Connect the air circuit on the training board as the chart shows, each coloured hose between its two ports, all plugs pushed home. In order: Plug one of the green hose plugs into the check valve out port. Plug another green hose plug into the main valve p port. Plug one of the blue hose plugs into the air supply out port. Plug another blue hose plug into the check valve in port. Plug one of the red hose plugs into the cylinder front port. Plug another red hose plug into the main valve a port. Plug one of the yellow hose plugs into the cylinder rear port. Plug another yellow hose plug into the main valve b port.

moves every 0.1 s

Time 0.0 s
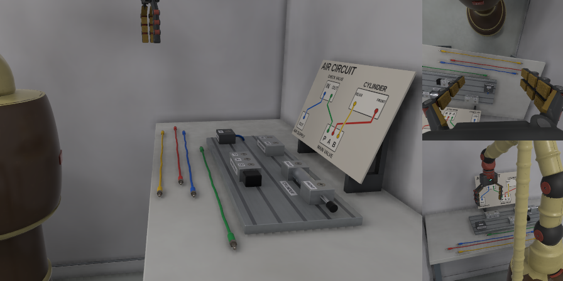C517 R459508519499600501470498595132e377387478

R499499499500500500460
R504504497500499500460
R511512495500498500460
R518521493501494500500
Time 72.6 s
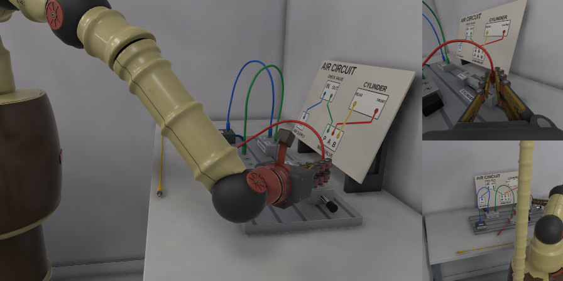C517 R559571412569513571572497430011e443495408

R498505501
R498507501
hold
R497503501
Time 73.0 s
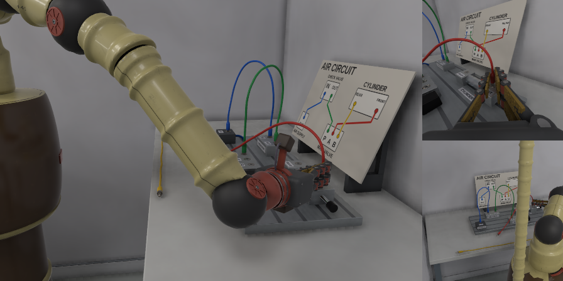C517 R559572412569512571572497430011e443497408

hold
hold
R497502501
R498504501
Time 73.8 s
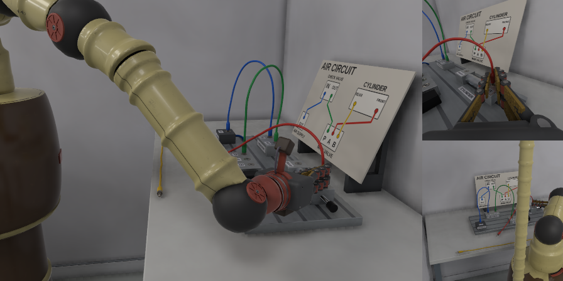C517 R559574412569512571572497431011e443500408

R497509501
hold
R496509501
hold
R497506501
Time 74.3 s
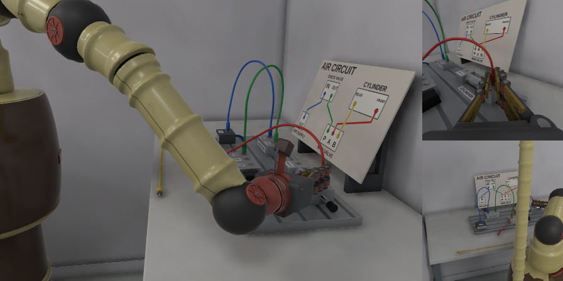C517 R559574412569511571572496431011e443501408

R497502501
R497500501
R497498501
hold
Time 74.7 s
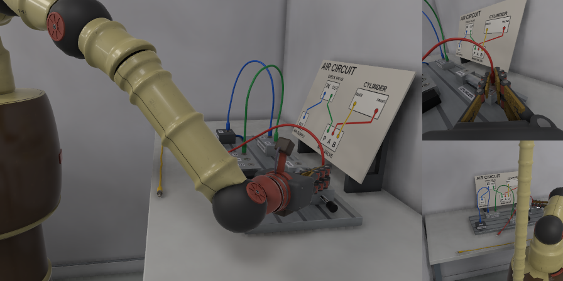C517 R559574412569512571572497430011e443499408

hold
R497498501499500501516
hold
hold
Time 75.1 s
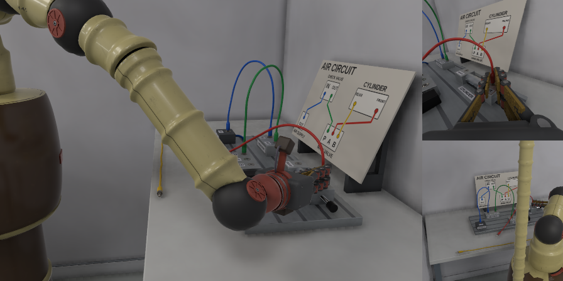C517 R559574412569513571572497430012e443498408

hold
hold
hold
R497497499
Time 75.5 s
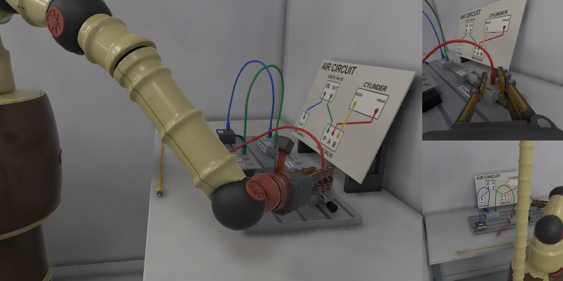C517 R559574412569514571572497430028e443497408

R490495491
R481492481
R470489469
R463487462
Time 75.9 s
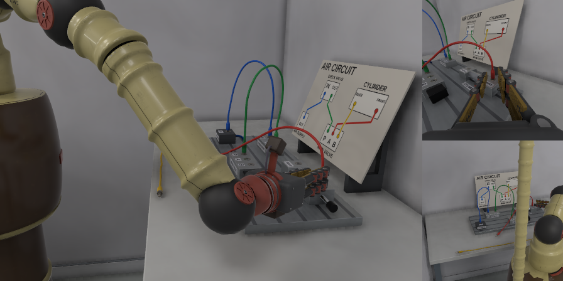C517 R554573407570514571571497430028e439494404

R458487457
R457485457e476497476
R453483465498501499500
R450479477494503498500
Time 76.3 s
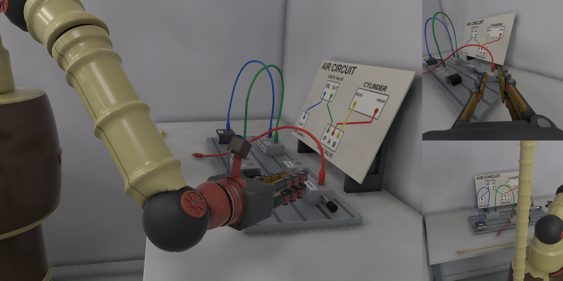C517 R535567389570514570571496429028e429487395

R454479496484503494500
R462480512473501490500
R471483525466495488500
R476484529463489487500
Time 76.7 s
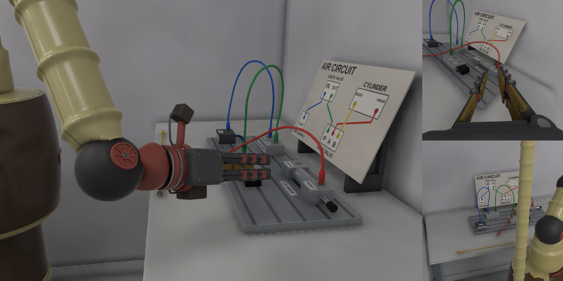C517 R519560391574526561567466434028e419462399

R479485532464482488500
R480485535467477488500
R481485537469474489500
R482485538470472488500
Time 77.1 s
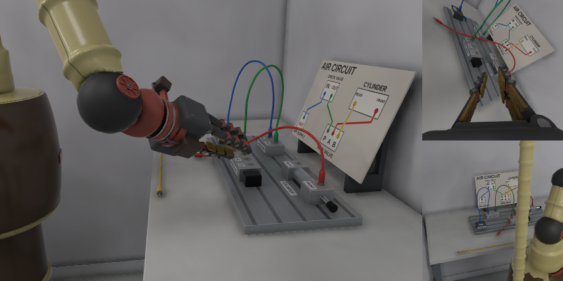C517 R512554404563544563570433477028e415446409

R485485538472470488500
R487487538474469487500
R489490538476468487500
R489493538477467487500
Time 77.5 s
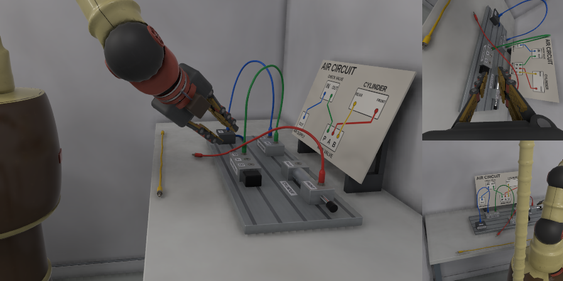C517 R507550419546559566555423531028e414436420

R490493539478465487500
R490493538480464486500
R491493537482464486500
R492494537483463486500
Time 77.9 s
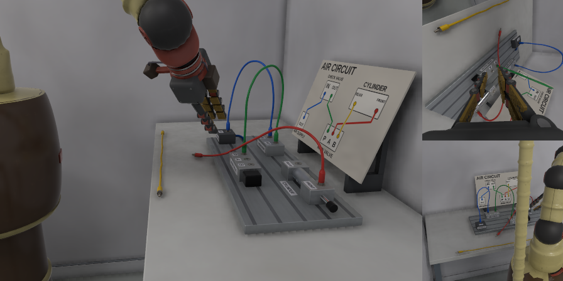C517 R504548433528570565522429567028e415430431

R493494538484462486500
R494495538485461486500
R494496538487461486500
R495497538488460486500
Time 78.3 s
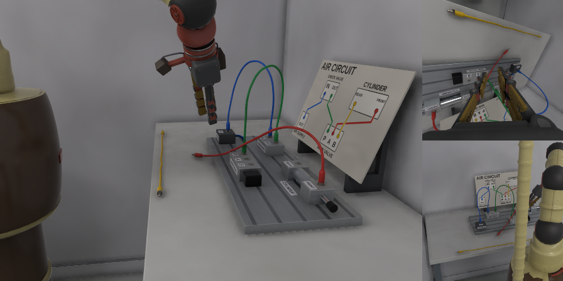C517 R501547448510581558469447579028e417427442

R495499537489459486500
R495500536490459486500
R496502537491458487500
R497502538491458487500
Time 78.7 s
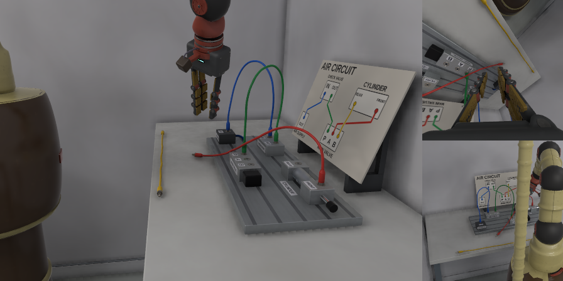C517 R499548464494589545417471548028e418426452

R498504537492457488500
R496507536493457488500
R496509533494456489500
R496510531495455489500
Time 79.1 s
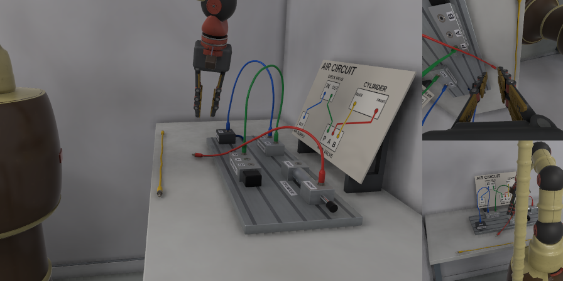C517 R499551478487595529401488493028e420426463

R497511527495455490500
R496512524495455491500
R496516524495455492500
R495521525496457493500
